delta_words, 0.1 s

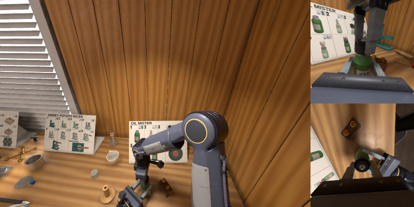R -57 641 379, 0 100 0, -17 0 -99, 44. L -53 695 380, 63 10 77, 78 0 -63, 53. Base. Camera 778, 0 46 89, 100 0 0

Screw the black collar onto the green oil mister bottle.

R down 1 tipaway 0 open 15 L right 0 close 10 B500500500
